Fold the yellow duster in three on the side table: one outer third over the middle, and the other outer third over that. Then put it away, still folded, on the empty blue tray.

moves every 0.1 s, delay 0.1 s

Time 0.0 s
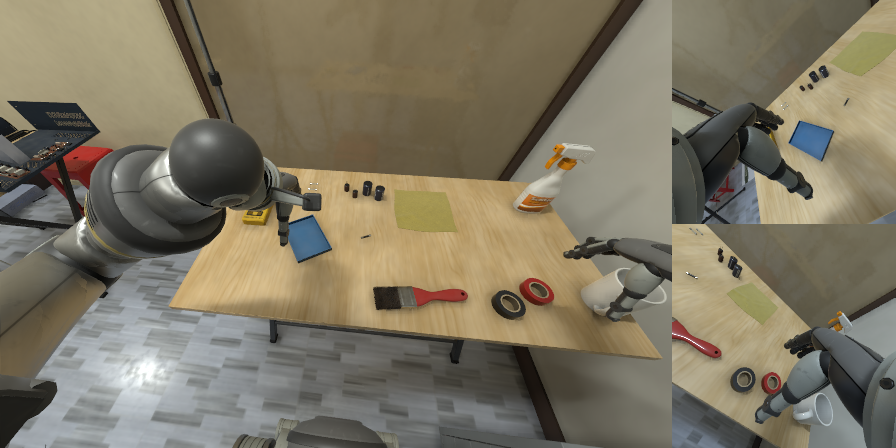C549 R599577293500600500509500600081t513490603i518589604m503589605r489590602l476588586e617478217 L481571319500600500490500400081t513510603i518411604m503411605r489410602l476412586e411568293

hold
R499502506500499500500t500503501i500497501m500496500r500496500l500497501 L507502504500501500500t500497501i500503501m500504500r500504500l500503501e502495505
R497504516500498500500t500507501i500493501m500493500r500493500l500495503 L517505511500502500500t500493501i500507501m500507500r500507500l500505503e505488512
R496508527500497500500t500510501i500490501m500490500r500490500l500493504 L528508519500503500500t500490501i500510501m500510500r500510500l500507504e511482518
R494510536500496500500t500511500i500490500m500489500r500490500l500494503 L536511523500505500500t500489500i500510500m500511500r500510500l500506503e517481521
R494511539500495500500t500510500i500490500m500489500r500490500l501494503 L539512525500505500500t500490500i500510500m500511500r500511500l501506503e525490518
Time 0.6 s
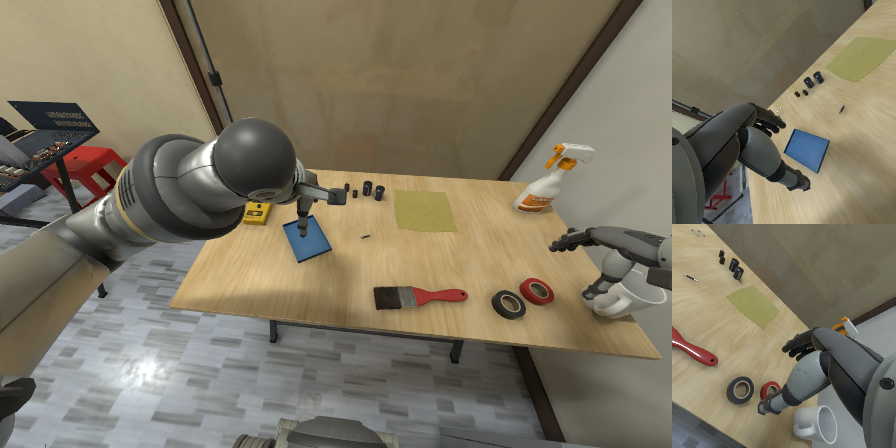C549 R598579301500600500506500600070t513498605i518580606m503581605r490581602l476582589e619481224 L491573325500600500486500401069t513502605i518420606m503419605r490419602l476418589e413563297

R494512539500495500500t500510500i500490500m500489500r500490500l501493502 L540513526500505499500t500490500i500510500m500511500r500511500l501507502e531500514
R494512539501496500500t500511500i500489500m500489500r500489500l500491502 L541514526500505499500t500489500i500511500m500511500r500511500l500509502e532504512
R493513539501495500500t500512500i500489500m500489500r500489500l500490501 L540515526501505500500t500488500i500511500m500511500r500511500l500510501e533504510
R493514538501495500500t500511500i500490500m500490500r500489500l499492499 L540516526501505500500t500489500i500510500m500510500r500510500l499508499e533503508
R494515538501495500500t500503500i500495500m500495500r500495500 L539517525500505499500t500496500i500505500m500505500r500505500e532503507
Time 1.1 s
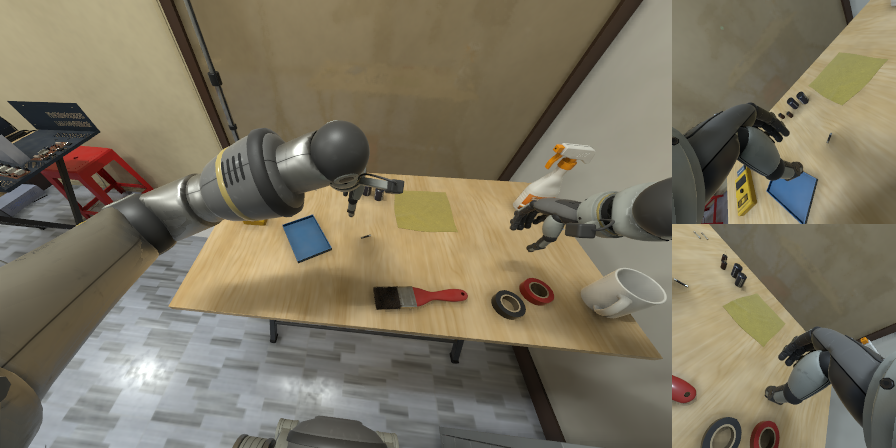C549 R594587325501600500495500600033t513517605i518561606m503562605r490562602l477565593e619490251 L515582341499600500476500403032t513483605i518439606m503438605r490438602l477435593e434562307

R494516537500495501500t500503500i500497500m500497500r500496500l500495499 L539519524500506499500t500497500i500503500m500503500r500503500l500505499e532503505
R494517537500496500500i500497500l500498500 L539520525501506499500i500503500l500502500e533503504
R493518537501496500500t500507499i500495499m500498500l500497500 L538522525501505499500t500493499i500505499m500502500l500503500e534502502
R494521535501495500500t500502500i500500499m500499500 L537524523500505500500t500499500i500501500m500501500r500501500
R494523533501495500500i500501500l500499500 L535527522500505500500i500499500l500501500
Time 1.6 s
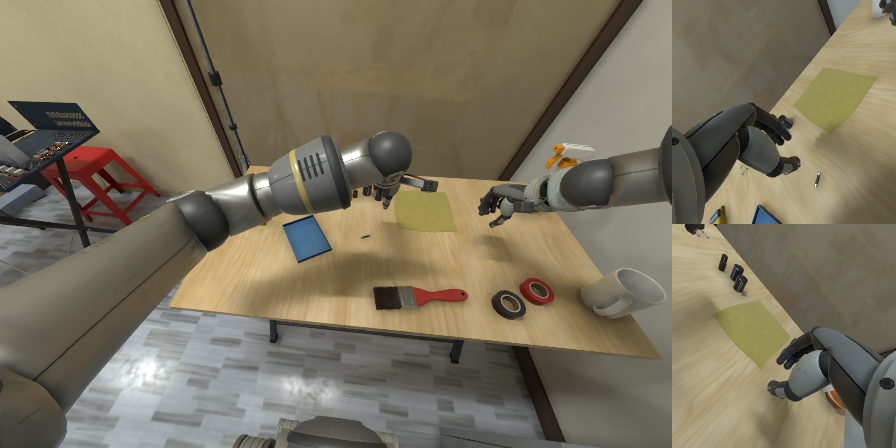C549 R590598346500600500486500599023t513522604i518556605m503558605r490558602l477560592e611497272 L536594355500600500466500406022t513478604i518444605m503442605r490441602l477440592e453562309

R494526532500495500500 L533531521501505499500t500502500
R495530528500496500500 L529536519501505499500
R496534523501497500500 L524541515e531505493
R499531515 L516537509500502500500e522500496
R500522507 L508527505e512497499
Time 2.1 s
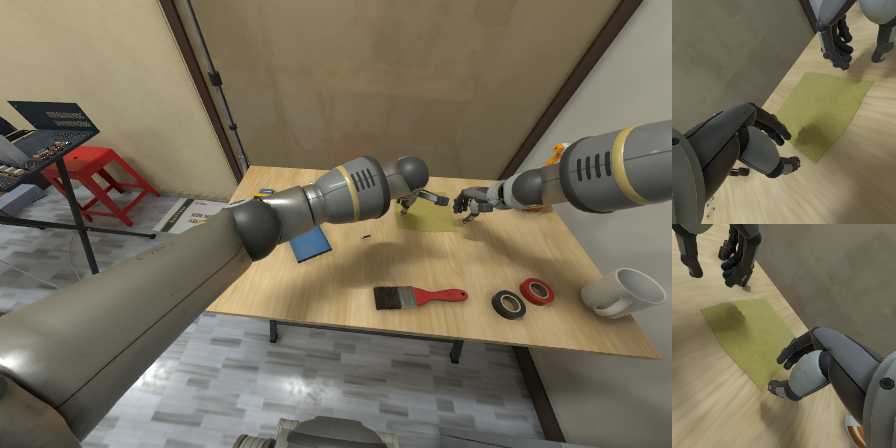C549 R587613359500600500479500598025t513521605i518558605m503558605r490558602l477560592e603509285 L550612363500600500460500408025t513480604i518442605m503442605r490441602l477440592e468564306

R499511502 L502515502e505497499
R500505500500500500500
hold
hold
R500501500 L500502500
